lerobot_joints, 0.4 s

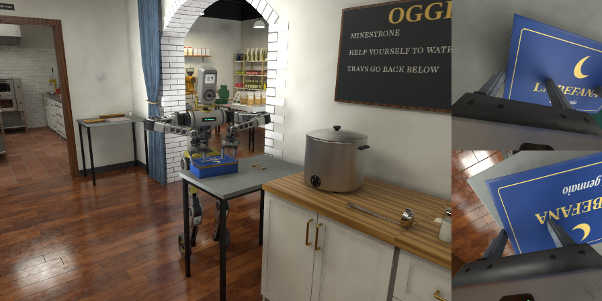R joints 98 59 -109 130 -92 70 70, 328 -176 98, 0 14 -99, -1 99 14, 81. L joints 94 32 -103 124 86 -71 93, 325 54 98, 1 -14 -99, 2 -99 14, 82. Torso joints 446. Base. Camera 2332 -956 743, -87 43 -25, 44 90 0
{"right_j1.pos": 97.6, "right_j2.pos": 58.6, "right_j3.pos": -108.8, "right_j4.pos": 130.3, "right_j5.pos": -92.0, "right_j6.pos": 70.4, "right_j7.pos": 69.9, "right_grip.pos": 74, "left_j1.pos": 93.9, "left_j2.pos": 32.4, "left_j3.pos": -103.5, "left_j4.pos": 124.0, "left_j5.pos": 85.8, "left_j6.pos": -70.8, "left_j7.pos": 93.0, "left_grip.pos": 75, "t1.pos": 445.5, "forward.pos": 0.0, "left.pos": 0.0, "turn_left.pos": 0.0}

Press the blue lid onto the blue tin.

{"right_j1.pos": 97.2, "right_j2.pos": 58.3, "right_j3.pos": -108.8, "right_j4.pos": 130.3, "right_j5.pos": -92.4, "right_j6.pos": 69.5, "right_j7.pos": 70.0, "right_grip.pos": 72, "left_j1.pos": 93.6, "left_j2.pos": 32.2, "left_j3.pos": -103.4, "left_j4.pos": 124.0, "left_j5.pos": 85.2, "left_j6.pos": -70.0, "left_j7.pos": 93.2, "left_grip.pos": 73, "t1.pos": 445.8, "forward.pos": 0.0, "left.pos": 0.1, "turn_left.pos": 0.0}
